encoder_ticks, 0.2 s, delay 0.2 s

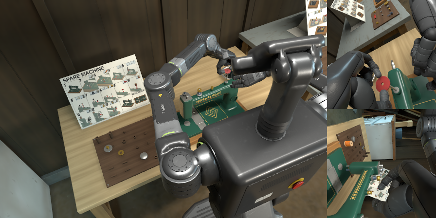R joints 8 62 -7 122 -74 53 85, 400 -213 280, 66 32 -68, -27 95 18, 10, tips 15 29 124, 15 64 125, 6 43 75, -10 40 66, -22 39 59. L joints 87 -8 -84 55 101 -57 -21, 481 -219 292, -8 -6 -100, -18 98 -5, 15, tips 17 -25 107, 18 -66 108, 6 -45 64, -10 -42 58, -22 -42 52. Torso joints 374. Base. Camera -245 318 1036, 64 -18 -75, -36 -93 -8
2136,2755,1968,3434,1206,2647,3020,10,15,29,124,15,64,125,6,43,75,-10,40,66,-22,39,59,3033,1961,1091,2674,3200,1403,1813,15,17,-25,107,18,-66,108,6,-45,64,-10,-42,58,-22,-42,52,374,0,0,2048

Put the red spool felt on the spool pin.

2136,2755,1968,3433,1206,2647,3019,10,15,30,124,15,65,126,6,43,75,-10,40,65,-22,39,59,3027,1953,1089,2667,3195,1409,1813,0,16,-27,106,19,-61,106,6,-45,64,-10,-42,57,-21,-41,53,374,0,0,2048
